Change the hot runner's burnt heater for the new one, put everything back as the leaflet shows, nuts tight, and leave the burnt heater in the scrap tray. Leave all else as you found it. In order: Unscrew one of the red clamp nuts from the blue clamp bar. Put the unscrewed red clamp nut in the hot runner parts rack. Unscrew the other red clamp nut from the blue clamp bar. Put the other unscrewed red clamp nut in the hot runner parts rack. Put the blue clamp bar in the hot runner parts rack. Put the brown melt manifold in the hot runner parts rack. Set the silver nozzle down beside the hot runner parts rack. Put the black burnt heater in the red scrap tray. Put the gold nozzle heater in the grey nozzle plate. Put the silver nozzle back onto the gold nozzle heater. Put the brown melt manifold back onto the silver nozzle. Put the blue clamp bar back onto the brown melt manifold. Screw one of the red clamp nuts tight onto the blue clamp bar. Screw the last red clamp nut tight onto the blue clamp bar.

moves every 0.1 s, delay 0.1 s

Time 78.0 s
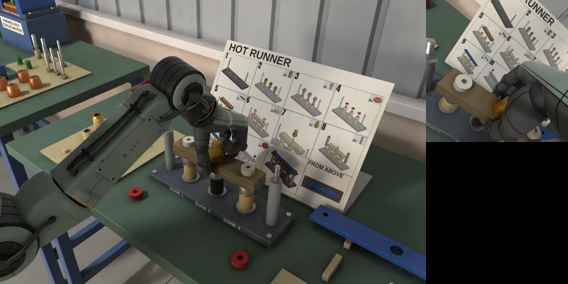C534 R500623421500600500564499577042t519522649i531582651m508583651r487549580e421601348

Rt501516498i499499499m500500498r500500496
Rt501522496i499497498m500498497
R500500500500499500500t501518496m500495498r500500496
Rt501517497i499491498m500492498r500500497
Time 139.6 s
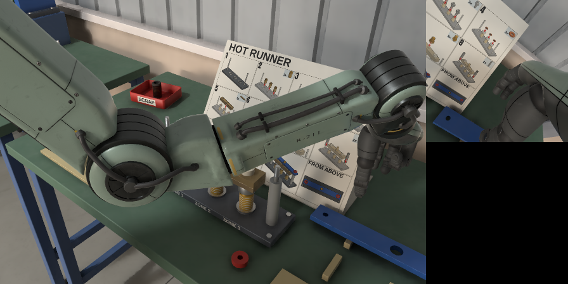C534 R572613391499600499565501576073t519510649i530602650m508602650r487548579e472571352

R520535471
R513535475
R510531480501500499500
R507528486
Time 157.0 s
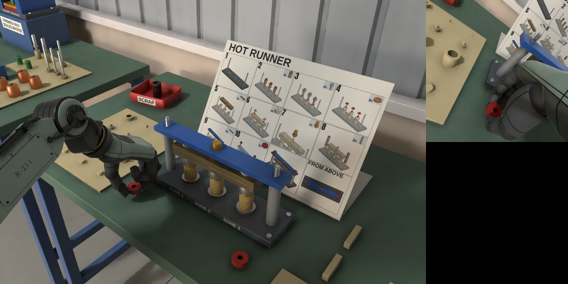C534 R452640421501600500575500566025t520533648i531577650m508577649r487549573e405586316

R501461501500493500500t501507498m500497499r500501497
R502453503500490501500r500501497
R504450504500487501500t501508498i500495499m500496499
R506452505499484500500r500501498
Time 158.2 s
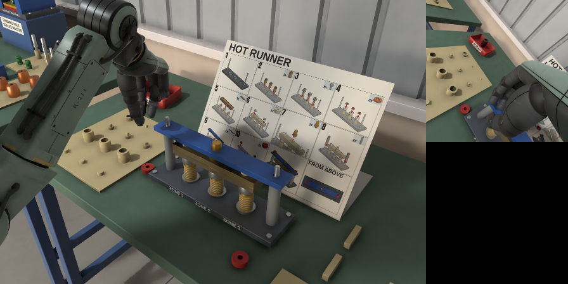C534 R461600431500600500518500598018t520538648i530574650m508575650r487549579e416590345

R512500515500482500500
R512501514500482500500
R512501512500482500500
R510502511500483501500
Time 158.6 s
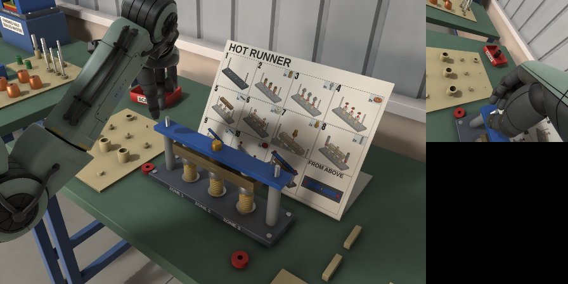C534 R467600438501600500490500599018t520538648i530575650m508575650r487549579e426588355

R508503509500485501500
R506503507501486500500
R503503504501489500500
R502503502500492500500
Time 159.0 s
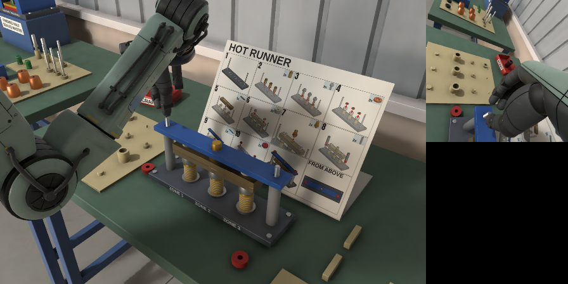C534 R471601442500600500465500594018t520538648i530575650m508575650r487549579e433586362

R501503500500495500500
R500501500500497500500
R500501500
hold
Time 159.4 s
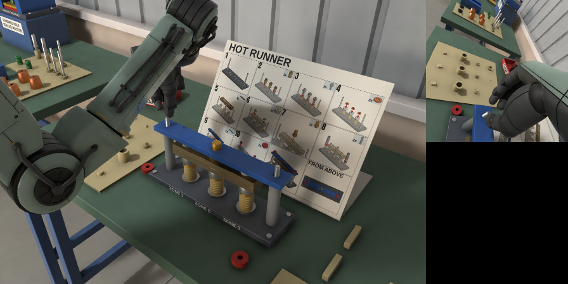C534 R471602443500600500457500590018t520538648i530575650m508575650r487549579e435585364

R500500500500500500500
hold
R499500500t500497500i500502500m500502500
R497500501500501499500t500494500i500506500m500506500
R494500502500503499500t500491500i500509500m500509500
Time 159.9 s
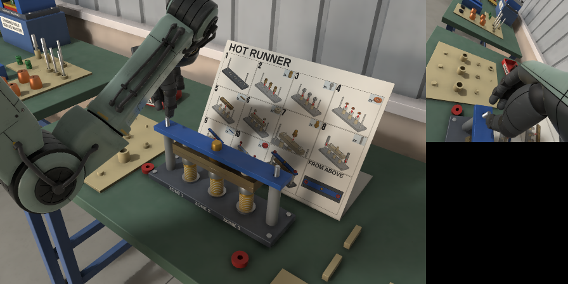C534 R471602443500600500457500590021t520536648i530576650m508576650r487549579e435585364

R489500504500506498500t500490500i500510500m500510500
R483500506500509496500t500489500i500510500m500510500
R477501509500512495500t500492500i500508500m500508500
R475502509500514494500
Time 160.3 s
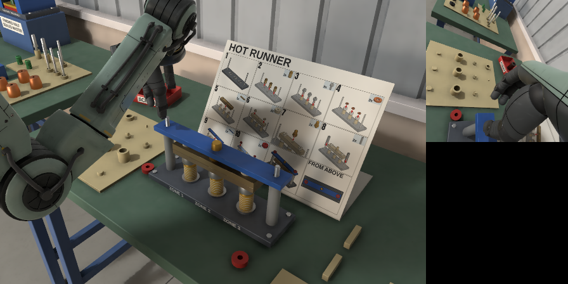C534 R465602445505600500467502595047t520524648i530589650m508589650r487549579e431586362

R477506507501516493500
R482511505501517493500
R487515502501517493500
R490519500501517493500
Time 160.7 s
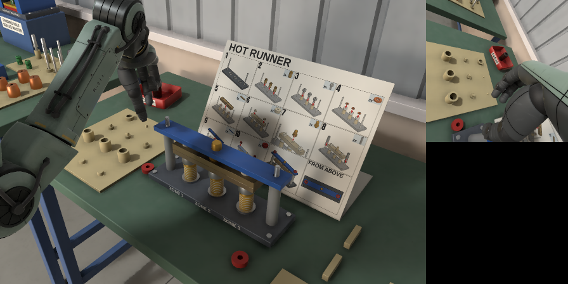C534 R457606448514599497492504600052t520521648i530592650m508592650r487549579e421589355

R492522499501517493500
R494523499501517493500
R495523499500517493500
R495524498500517493500
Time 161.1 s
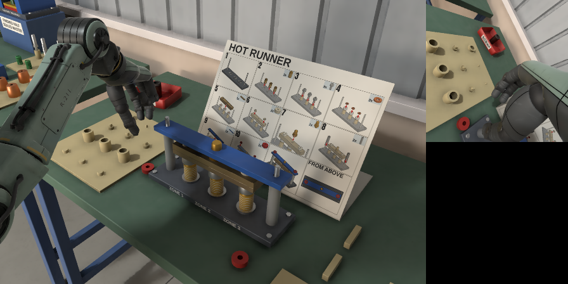C534 R454615448523597493520503598052t520521648i530592650m508592650r487549579e415590346

R495525498500516493500
R497526497500515494500
R500527496501512495500
R503528495501508496500
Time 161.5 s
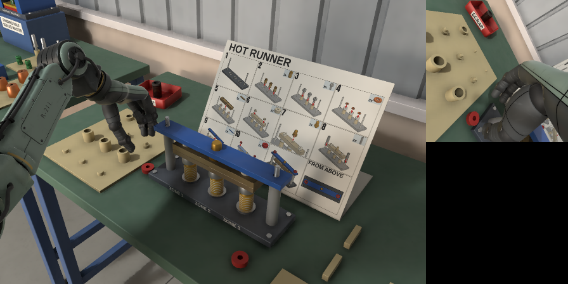C534 R453627446530594486543500590052t520521648i530592650m508592650r487549579e414590343

R505526495500505498500
R506522496500502499500
R506516497
R504510498
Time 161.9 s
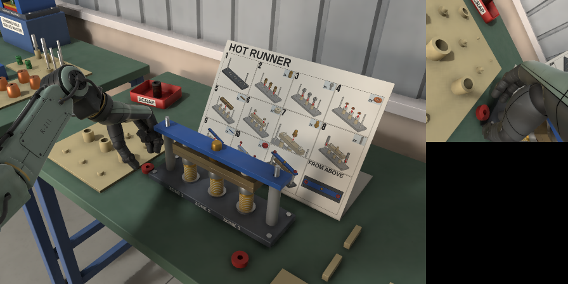C534 R455637444532593484549498587052t520521648i530592650m508592650r487549579e413590341

hold
hold
hold
R500506501t500504500i500497500m500497500
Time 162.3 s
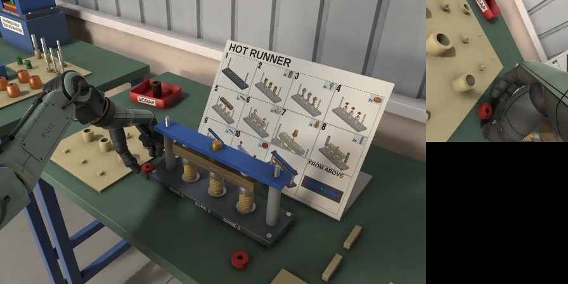C534 R456639444532593484549498587052t520521648i530592650m508592650r487549579e413590340

R500511502t500508500i500493500m500493500
R500512501t500510500i500490500m500490500
R500511501t500510500i500489500m500489500
R500507500t500509500i500490500m500490500
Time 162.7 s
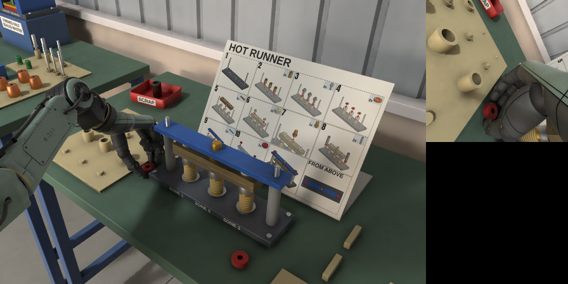C534 R456643445532593484549498587035t520530648i530583650m508584650r487549579e413590340

Rt500501500i500499500m500499500
Rt500504499i500497499m500499499r500500497
R500503499499501500500t501508498i500495498m500497498r500500496
R500502500
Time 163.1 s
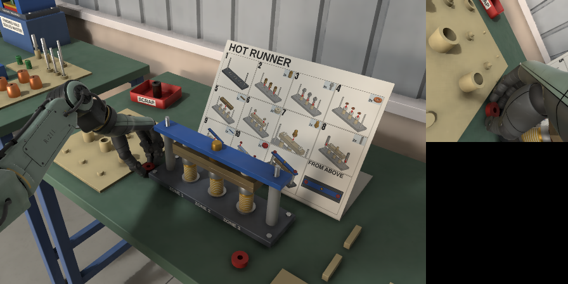C534 R456644445532593485549497587026t520534648i530580650m508579649r487549578e413590340

R499501499499499500500t500508498i500494499m500496499r500500497
R499497499r500500497
R498494498r500500497
R496492494t501506499r500501497
